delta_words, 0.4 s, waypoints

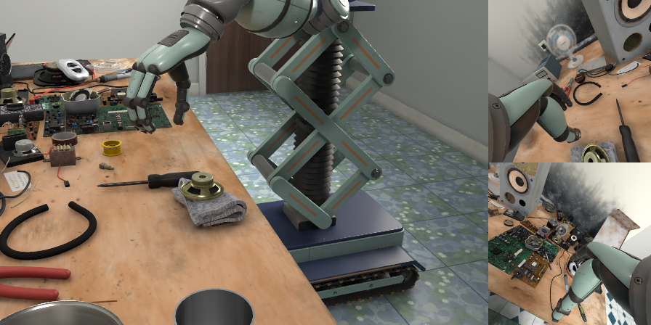R -219 126 1422, 0 100 0, -95 0 -30, 96, tips 15 -12 123, 21 106 124, 4 106 125, -13 107 122. L -119 252 720, -3 100 -8, 76 7 64, 49, tips 15 -15 124, 21 -79 126, 4 -78 125, -13 -79 122. Camera 404, 1 41 91, 100 -2 0

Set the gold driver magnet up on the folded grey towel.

done
